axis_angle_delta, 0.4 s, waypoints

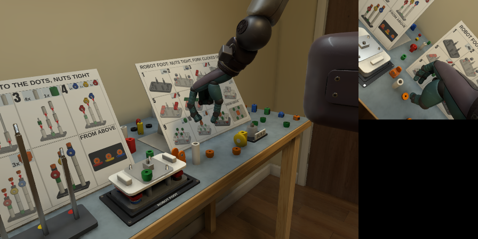R 465 -62 127, 0 1 -100, 96 29 0, 30, tips 15 24 124, 24 69 125, 6 69 125, -10 40 66, -22 39 59. Base. Camera 52 398 329, 71 -63 -31, -68 -73 -6

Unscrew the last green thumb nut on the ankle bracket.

position: -1.5 9.9 -0.1; rotation: -0.02 0.01 -1.00 38.4; gripper: 3.1; thumb: 0.0 0.0 0.0; index: 0.0 0.0 0.0; middle: 0.0 0.1 0.0; ring: 0.0 0.1 -0.1; little: 0.0 0.0 0.0
base: 0.0 0.0 0.0
